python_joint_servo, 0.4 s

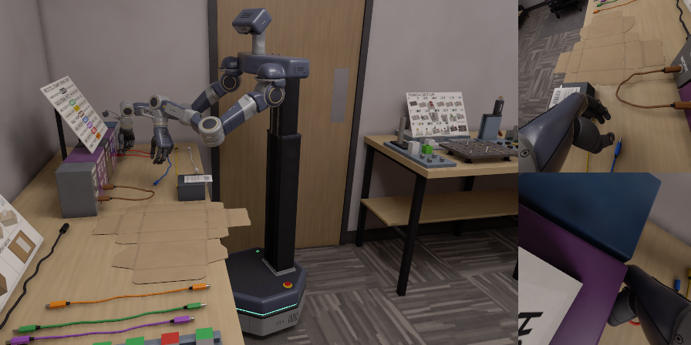R joints 30 56 -38 48 18 -90 106, 629 -375 61, 28 36 -89, -22 -88 -43, 23, tips 15 27 125, 23 66 125, 6 66 125, -10 41 64, -22 40 58. L joints 5 66 -66 72 43 -116 162, 539 47 144, 28 -27 -92, 22 -92 34, 23, tips 15 -27 125, 24 -65 125, 6 -66 126, -10 -40 66, -22 -39 59. Torso joints 652. Base. Camera 833 1633 667, -42 -84 -35, -90 44 2
right.servo_j([0.527, 0.979, -0.664, 0.839, 0.305, -1.575, 1.850])
right.gripper.move(0.023)
right.move_thumb(0.015, 0.027, 0.125)
right.move_index(0.023, 0.066, 0.125)
right.move_middle(0.006, 0.066, 0.125)
right.move_ring(-0.010, 0.041, 0.064)
right.move_little(-0.022, 0.040, 0.058)
left.servo_j([0.086, 1.158, -1.158, 1.249, 0.746, -2.020, 2.826])
left.gripper.move(0.023)
left.move_thumb(0.015, -0.027, 0.125)
left.move_index(0.024, -0.065, 0.125)
left.move_middle(0.006, -0.066, 0.126)
left.move_ring(-0.010, -0.040, 0.066)
left.move_little(-0.022, -0.039, 0.059)
torso.move(0.652)
base.move(0.000, 0.000, 0.000)

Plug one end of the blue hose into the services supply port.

right.servo_j([0.615, 0.921, -0.675, 1.123, 0.275, -1.765, 1.833])
right.move_thumb(0.014, 0.027, 0.125)
right.move_ring(-0.010, 0.040, 0.065)
right.move_little(-0.021, 0.039, 0.059)
left.servo_j([0.087, 1.158, -1.158, 1.251, 0.746, -2.021, 2.827])
left.move_index(0.023, -0.066, 0.125)
left.move_little(-0.021, -0.040, 0.060)
